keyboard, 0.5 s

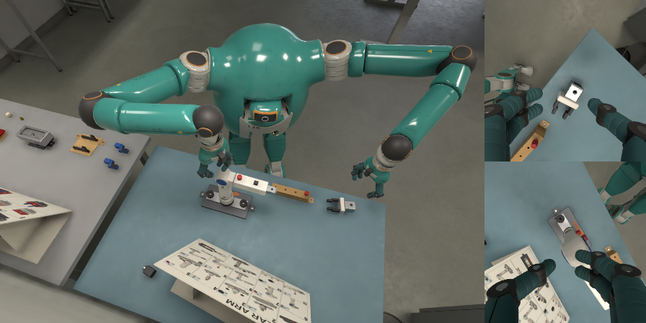R -89 686 392, -2 100 3, 73 0 68, 24, tips 0 -21 145, 12 21 147, -12 20 147. L 413 826 405, 1 100 1, 33 0 -94, 58, tips 0 38 145, 12 -37 146, -12 -37 147. Base. Camera 967, -1 85 52, 100 1 0

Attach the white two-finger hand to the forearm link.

R> a113 r14 w17 k2 l2 L> a18 f63 s27 e23
